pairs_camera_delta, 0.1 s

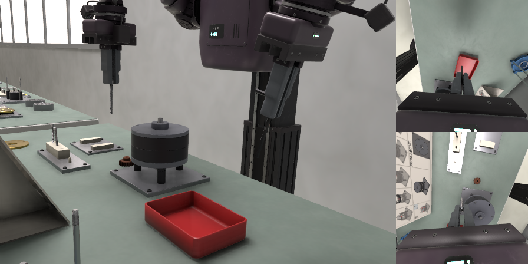R -193 -119 776, -4 97 22, 59 -16 80, 9. L 104 -34 487, -23 90 38, -66 14 -74, 5. Base. Camera 293, 4 -97 -22

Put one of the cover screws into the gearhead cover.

R: position x=+29 y=+6 z=-16 rotation rx=+0.4 ry=-8.3 rz=-1.9 grip=-9 | L: position x=+0 y=+0 z=+0 grip=-5 | base forward=+0 left=+0 turn_left=+0.0
